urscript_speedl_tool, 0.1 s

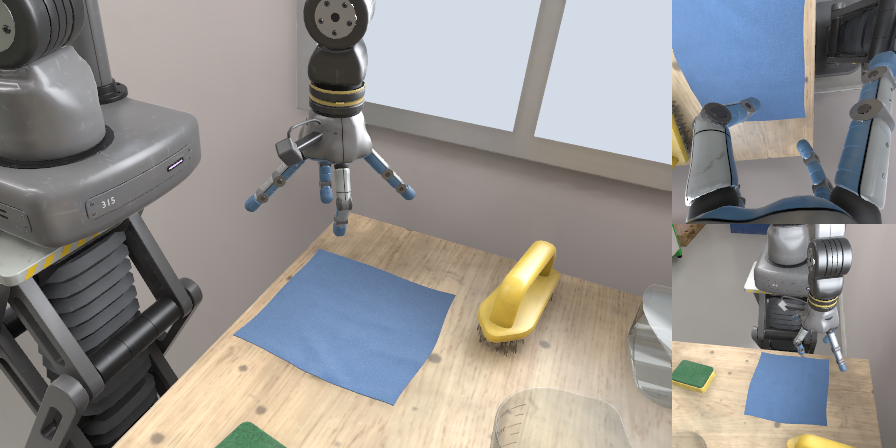R 7 350 585, -1 100 0, -21 0 98, 59, tips 0 -42 123, 96 0 109, 0 31 123, -96 0 109. Camera 455, 2 54 84, 100 -3 0

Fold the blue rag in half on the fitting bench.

speedl(in_tool([-0.008, 0.030, 0.175, 0.03, 0.06, -0.27]), a=5)
rq_move(163)
set_thumb([0.000, 0.032, 0.000])
set_index([0.000, 0.000, 0.000])
set_middle([0.000, -0.023, 0.000])
set_ring([0.000, 0.000, 0.000])
